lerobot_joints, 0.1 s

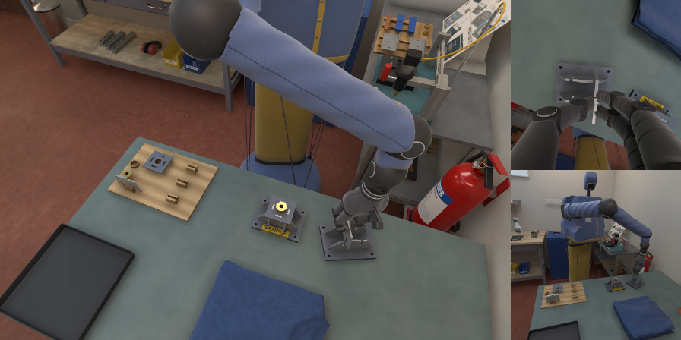R joints 101 1 -118 92 -66 9 -96, 719 144 140, 1 -7 -100, 11 -99 7, 0, tips 0 -12 176, 15 9 177, -15 9 178. Torso joints 836. Camera 1109 -110 941, -58 -2 -81, -4 100 0
{"j1.pos": 100.7, "j2.pos": 0.6, "j3.pos": -117.8, "j4.pos": 91.5, "j5.pos": -66.3, "j6.pos": 9.0, "j7.pos": -96.2, "grip.pos": 0, "thumb_x.pos": 0.0, "thumb_y.pos": -12.1, "thumb_z.pos": 175.8, "index_x.pos": 15.2, "index_y.pos": 9.2, "index_z.pos": 177.2, "middle_x.pos": -15.2, "middle_y.pos": 8.7, "middle_z.pos": 178.0, "t1.pos": 835.9}

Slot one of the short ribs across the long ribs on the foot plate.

{"j1.pos": 99.8, "j2.pos": 0.3, "j3.pos": -118.4, "j4.pos": 91.1, "j5.pos": -65.8, "j6.pos": 7.9, "j7.pos": -96.1, "grip.pos": 0, "thumb_x.pos": 0.0, "thumb_y.pos": 13.4, "thumb_z.pos": 162.3, "index_x.pos": 15.2, "index_y.pos": -9.7, "index_z.pos": 167.3, "middle_x.pos": -15.2, "middle_y.pos": -11.9, "middle_z.pos": 167.8, "t1.pos": 836.0}
